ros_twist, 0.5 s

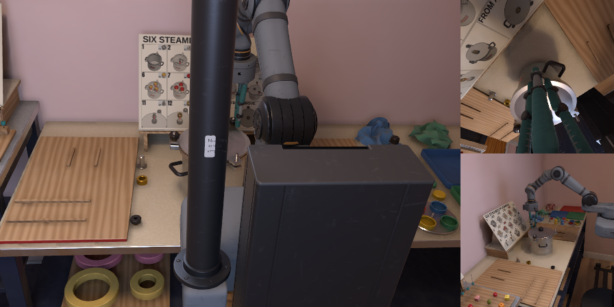R 647 31 180, 1 0 -100, -3 -100 0, 27. Base. Camera -600 219 864, 83 -12 -54, -11 -99 7

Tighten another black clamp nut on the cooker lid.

twist: {linear: {x: 0.000, y: 0.000, z: 0.000}, angular: {x: 0.00, y: 0.00, z: -0.01}}
gripper: {position: 0.044}
cmd_vel: {linear: {x: 0.000, y: 0.000}, angular: {z: 0.000}}
